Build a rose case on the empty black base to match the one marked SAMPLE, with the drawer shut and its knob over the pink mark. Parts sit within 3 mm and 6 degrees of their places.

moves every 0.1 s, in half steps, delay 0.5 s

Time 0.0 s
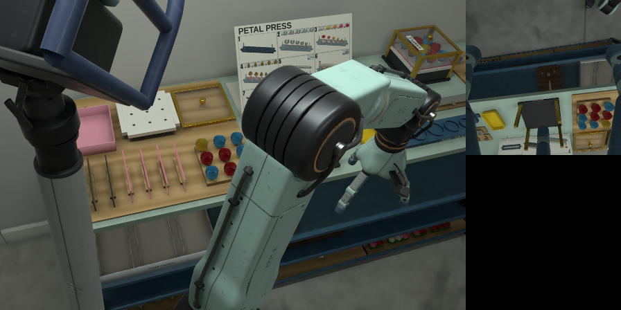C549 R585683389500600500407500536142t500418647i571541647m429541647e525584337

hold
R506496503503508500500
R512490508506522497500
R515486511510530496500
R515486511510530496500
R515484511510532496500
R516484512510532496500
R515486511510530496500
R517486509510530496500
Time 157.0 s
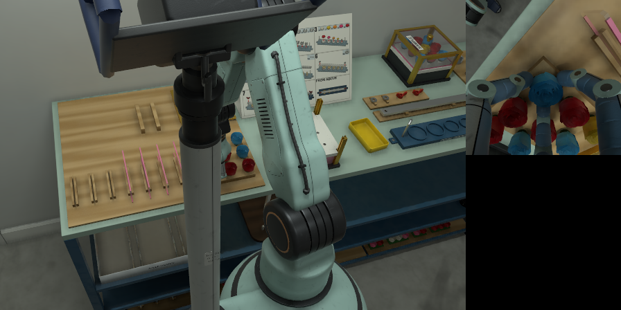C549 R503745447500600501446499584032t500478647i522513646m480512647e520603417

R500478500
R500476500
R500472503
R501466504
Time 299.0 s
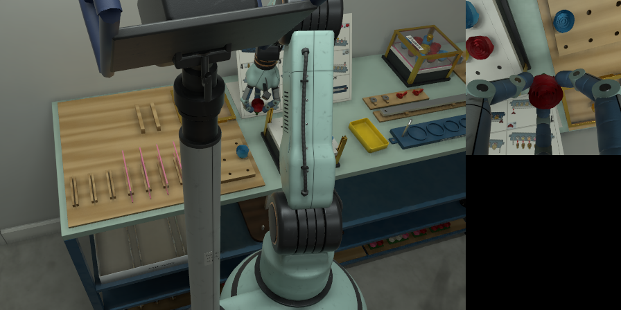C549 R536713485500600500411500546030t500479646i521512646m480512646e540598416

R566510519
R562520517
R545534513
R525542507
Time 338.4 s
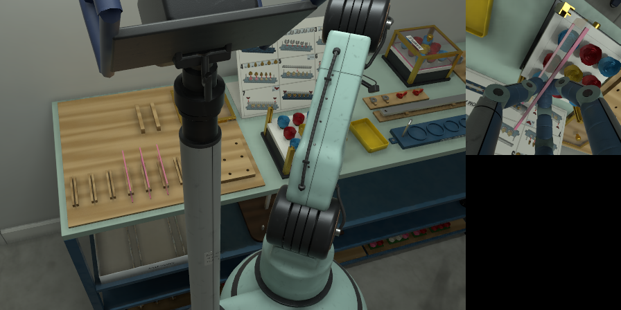C549 R591709487498600505405499470000t500492646i505505645m495505646e561599417

R499502501500500497500
R500504503
R501504504499500496500
R501502504499500496500
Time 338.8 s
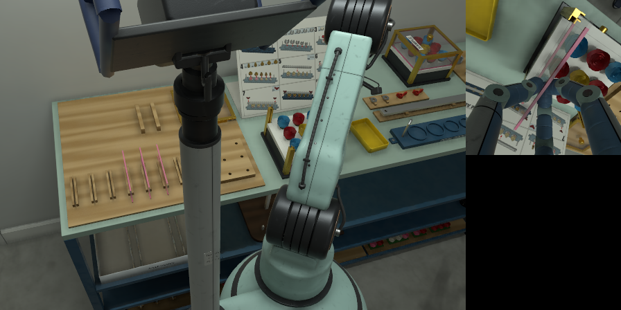C549 R593711488498600505405500470000t500492646i505505645m495505646e562601419

hold
R499500501
hold
hold
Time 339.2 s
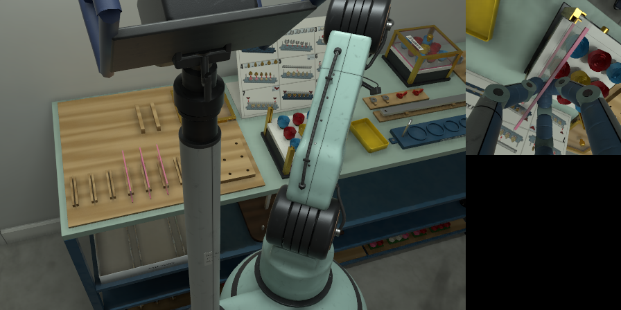C549 R593712488500600505405501470000t500492646i505505645m495505646e562601419

hold
R501504499501500499500
R501506499504500499500
R500508500
R500506500
R500508500
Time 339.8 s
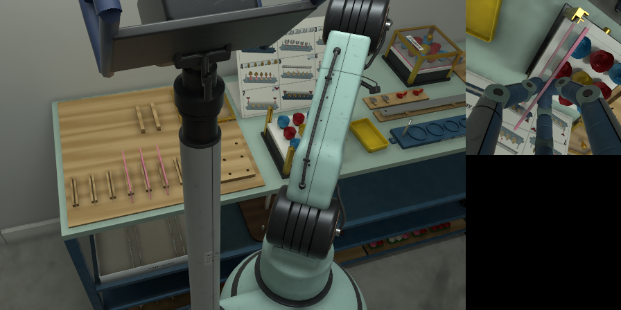C549 R593712489502600505405503470000t500492646i505505645m495505646e562601420

R501506499
R501504499
R502504496
R500506497
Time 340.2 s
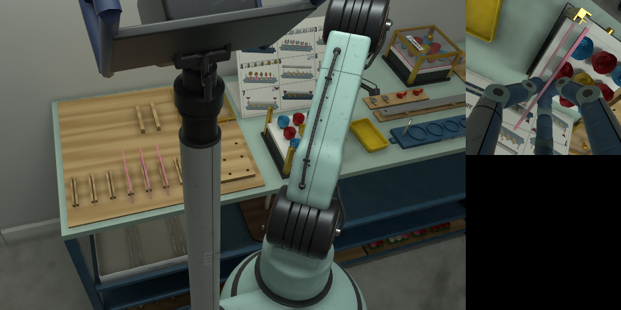C549 R593713489502600506405504470000t500492646i505505645m495505646e562601420

R500506500497500500500
R500506503496500498500
R500508503
R499510501497498500500
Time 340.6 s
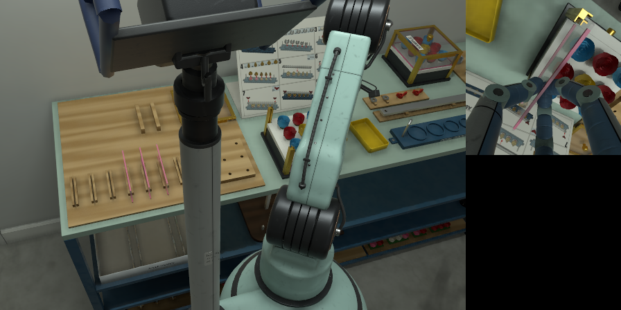C549 R593714488502600506405504470000t500492646i505505645m495505646e562602420

R499510501
R500508503496500498500
R500508503
R500510503
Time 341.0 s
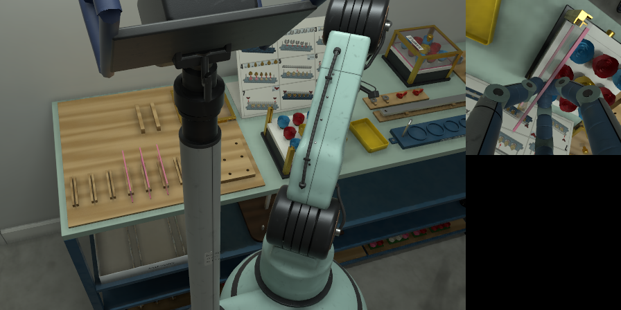C549 R593716489503600505405504470000t500492646i505505645m495505646e562602421

R500512503497500500500
R500512503
R501512501499500499500
R501512501
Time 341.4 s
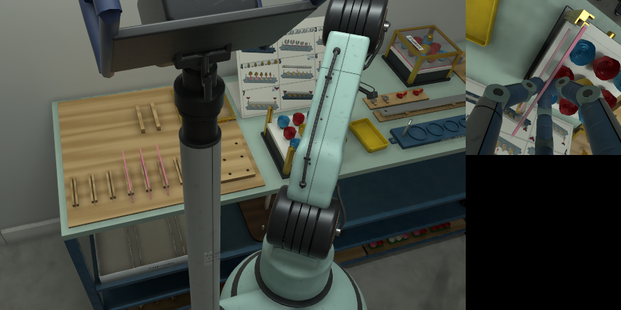C549 R593717489503600502405504469000t500492646i506505645m495505646e562604423

R501514501
R501514501
R501514501
R500500500
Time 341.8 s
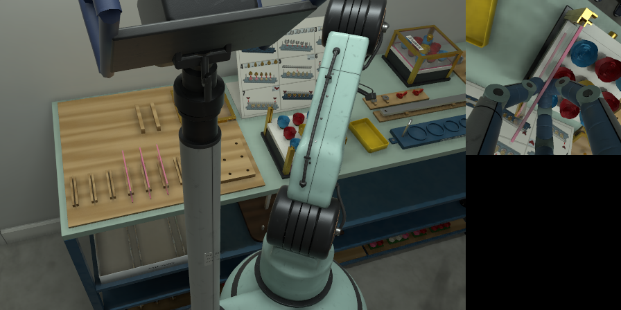C549 R593720489503600501405503469000t500492646i506505645m495505646e563605424

hold
hold
hold
hold
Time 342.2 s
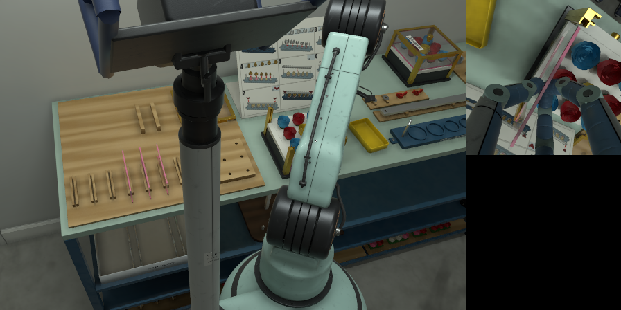C549 R593722489504600502405504469000t500492646i506506645m496505646e563606425

hold
R501498501
R500494503499500499500
R500490503496500496500
R500486503492500497500
